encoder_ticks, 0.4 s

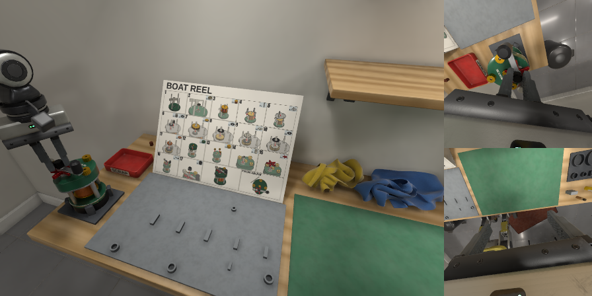R joints 131 64 -98 100 -66 115 -140, 370 -330 363, 0 0 -100, 0 -100 0, 110. L joints 115 78 -114 91 95 -90 -116, 412 470 167, 0 0 -100, -79 61 0, 19. Torso joints 417. Base. Head 13 36. Camera 125 20 481, 79 18 -58, 23 -97 0
3542,2780,937,3188,1298,3362,458,110,3360,2935,748,3080,3133,1018,728,19,417,0,0,2048,2197,2453

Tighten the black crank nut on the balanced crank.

3541,2780,936,3189,1297,3361,458,110,3381,2934,720,3080,3135,1024,387,0,418,0,0,2048,2197,2453
